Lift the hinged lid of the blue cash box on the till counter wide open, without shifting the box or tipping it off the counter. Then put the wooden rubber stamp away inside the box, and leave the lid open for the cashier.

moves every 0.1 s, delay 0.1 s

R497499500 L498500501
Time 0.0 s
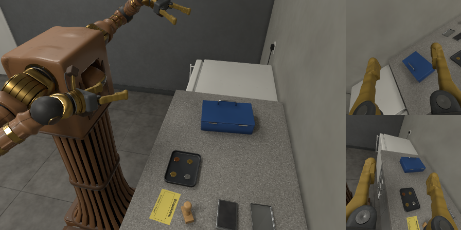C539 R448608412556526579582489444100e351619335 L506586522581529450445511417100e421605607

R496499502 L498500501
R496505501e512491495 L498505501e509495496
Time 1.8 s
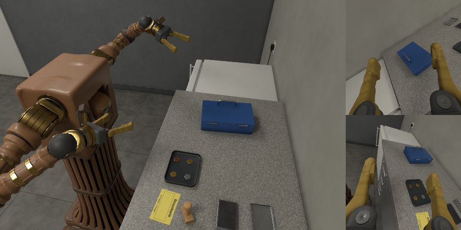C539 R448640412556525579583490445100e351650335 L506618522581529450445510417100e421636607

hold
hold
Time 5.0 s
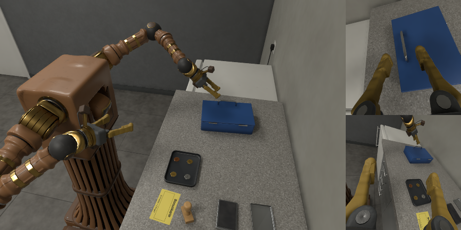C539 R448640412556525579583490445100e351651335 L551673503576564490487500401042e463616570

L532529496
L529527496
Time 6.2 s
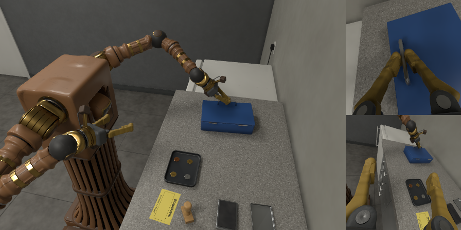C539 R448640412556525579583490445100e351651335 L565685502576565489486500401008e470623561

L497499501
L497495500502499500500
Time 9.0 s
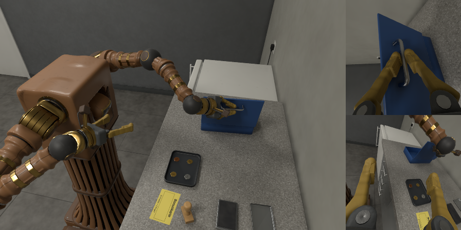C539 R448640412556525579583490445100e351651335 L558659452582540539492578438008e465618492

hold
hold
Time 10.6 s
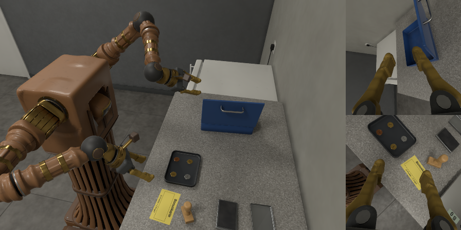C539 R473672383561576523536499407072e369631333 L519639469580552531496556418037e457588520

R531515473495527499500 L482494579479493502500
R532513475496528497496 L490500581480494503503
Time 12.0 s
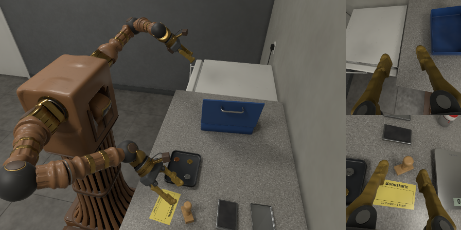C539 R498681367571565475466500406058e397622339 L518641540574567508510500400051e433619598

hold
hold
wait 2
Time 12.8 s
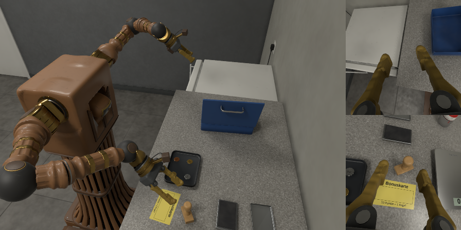C539 R497681367571565475466500406058e397622339 L518642540574567508510501401051e433619599

hold
R505507494
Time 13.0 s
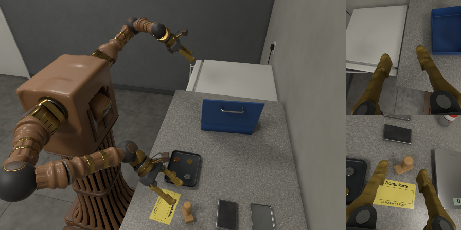C539 R497681367571565475466500406058e397622339 L518642540574567508510501401051e433619599

R512515487500500500492
R520524482
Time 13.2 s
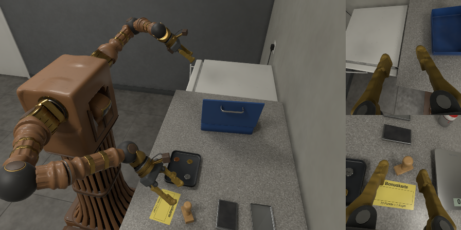C539 R498682367571565475466501406057e397622339 L518642540574567508510501401051e433619599

R524528481500500500494
R523527484
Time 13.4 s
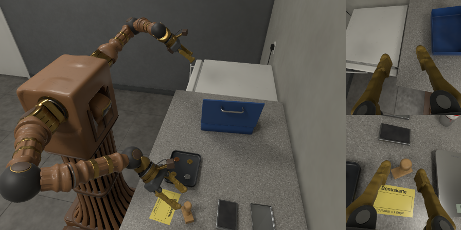C539 R502687363571566475466500406047e399623339 L518642540574567508510501401051e433619599

R519522489
R512514494
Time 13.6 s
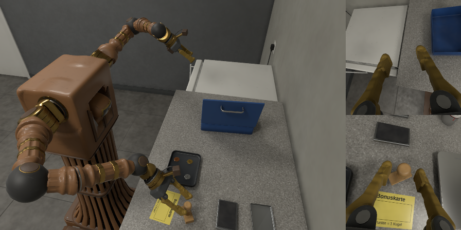C539 R507691361571566475466500406046e402625340 L518642540574567508510501401051e433619599

hold
hold
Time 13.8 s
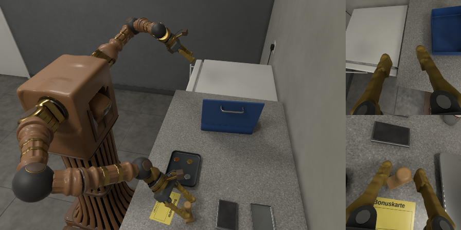C539 R509693360571565475466500406046e405626341 L518642540574567508510501401051e433619599

R499500500499500500460
R498499500499500500460
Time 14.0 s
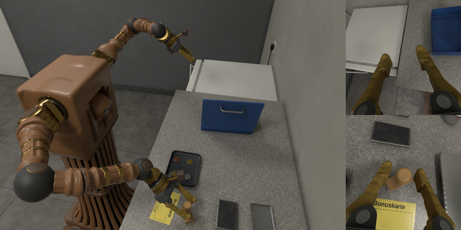C539 R509694360571565475466501406046e405626341 L518642540574567508510500401051e433619599

R498499500500500500460
R498499500500500500467
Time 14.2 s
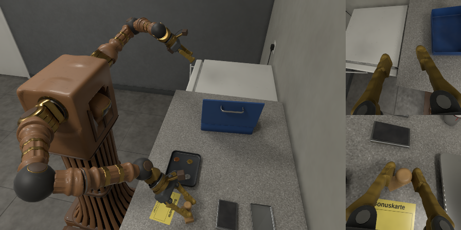C539 R509694360571565474466500406023e405626341 L518642540574567508510501401051e433619599

hold
hold
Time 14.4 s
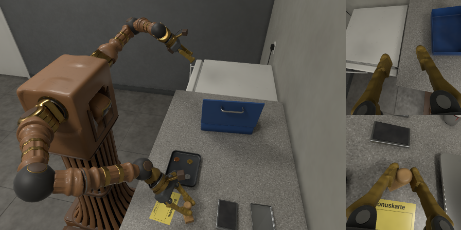C539 R509694360571565474466500406020e405626341 L518642540574567508510501401051e433619599

hold
hold
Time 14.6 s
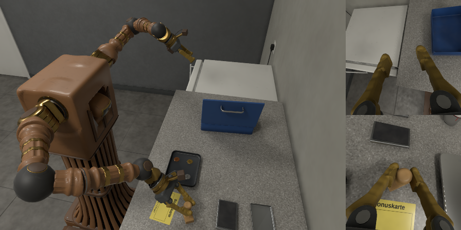C539 R509694360571565474466500406020e405626341 L518642540574567508510501401051e433619599

R497488502
R498475504500499500500
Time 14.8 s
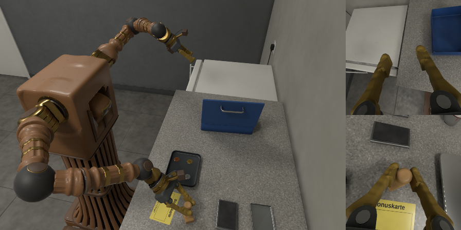C539 R509694360571565474466500406020e405626341 L518642540574567508510501401051e433619599

R498457508500497500500
R498446514500496501500
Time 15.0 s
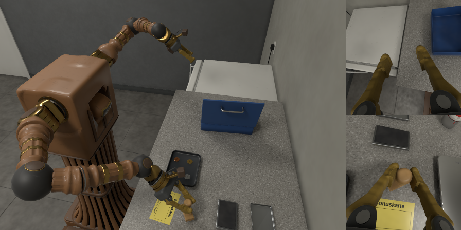C539 R509689360572565475467500406020e405625341 L518642540574567508510501401051e433619599

R498444526500495501500
R499449540500493501500e515477515
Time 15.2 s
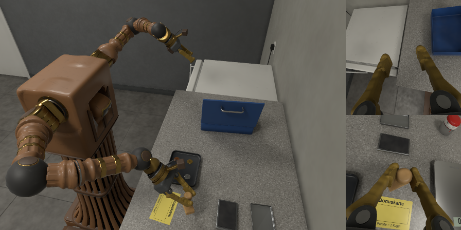C539 R509683362572565476468500405020e403621341 L518642540574567508510501401051e433619599

R499464554500492500500
R499478565500492500500
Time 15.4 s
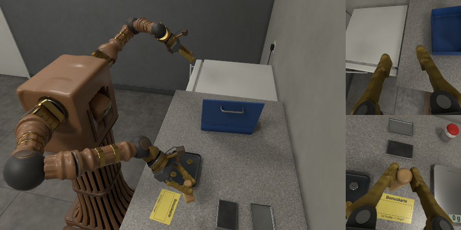C539 R509674367572566479472500404020e403616343 L518641540574567508510501401051e433619599

R499490571500492500500
R499495573500492500500
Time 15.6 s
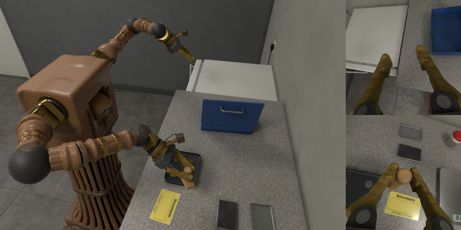C539 R510669377573565482476500403020e405614345 L518642540574567508510501401051e433619599

R500498574500491500500
R499499574500491500500
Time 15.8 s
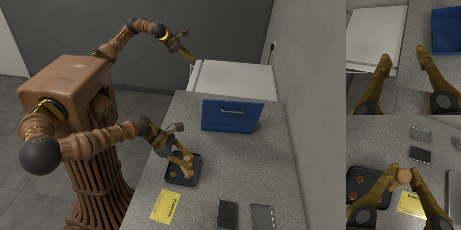C539 R510668392574566486481500402020e411611349 L518642540574567508510501401051e433619599

R499499575500491500500
R499498575500492500500
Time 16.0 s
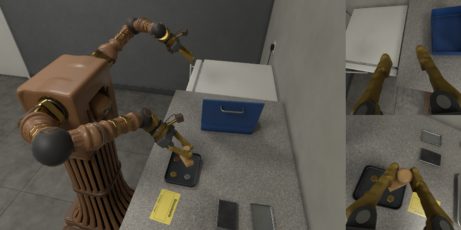C539 R510668404575566489486500401020e416609355 L518642540574567508510501401051e433619599

R499498575501492500500
R499498575501492500500
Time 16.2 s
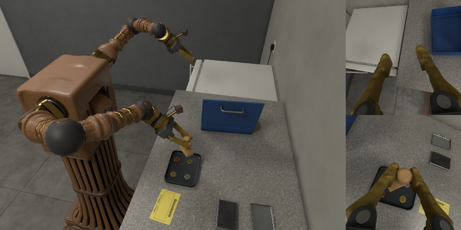C539 R510668416575565493491499400020e422607361 L518642540574567508510501401051e433619599

R499499575501491500500
R499498575500491500500
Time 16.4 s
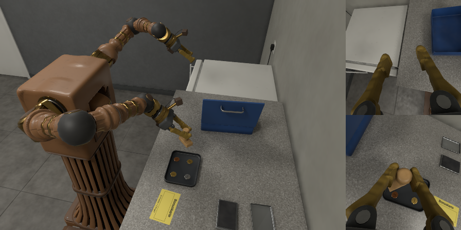C539 R510668428575566496495500400020e428605368 L518642540574567508510501401051e433619599

R499498575500491500500
R499498574500492500500
